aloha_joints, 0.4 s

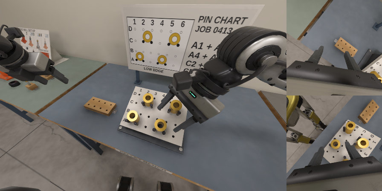R joints 82 43 -66 133 -79 83 -41, 291 -53 189, -4 42 -91, 76 60 24, 68. L joints 80 89 -59 126 -97 89 46, 388 381 219, 43 8 -90, 18 -98 0, 68. Torso joints 377. Base. Head 6 44. Camera 122 9 434, 71 7 -70, 10 -99 0
[1.394, 1.560, -1.022, 2.202, -1.687, 1.561, 0.801, 0.62, 1.437, 0.757, -1.148, 2.321, -1.375, 1.447, -0.710, 0.62, 0.377, 0.000, 0.000, 0.000, 0.104, 0.770]

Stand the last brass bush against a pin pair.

[1.394, 1.559, -1.021, 2.202, -1.686, 1.561, 0.801, 0.62, 1.553, 0.818, -1.005, 2.262, -1.145, 1.567, -0.749, 0.62, 0.377, 0.000, 0.000, 0.000, 0.106, 0.767]
